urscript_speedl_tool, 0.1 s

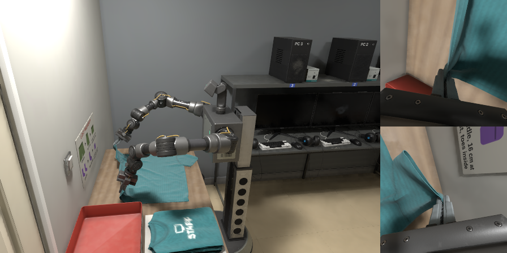R -539 864 1677, -67 74 -10, -73 -67 -11, 3. L -388 943 1228, -42 91 -7, 89 42 14, 3. Base. Camera 1025, 1 39 92, 100 -2 0

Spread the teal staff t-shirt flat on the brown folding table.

speedl(in_tool([-0.003, -0.046, -0.123, 0.08, 0.02, 0.01]), a=5) # right
rq_move(255) # right
speedl(in_tool([-0.007, 0.033, -0.017, 0.12, 0.06, -0.03]), a=5) # left
rq_move(255) # left
set_base([0.000, 0.000, 0.00])
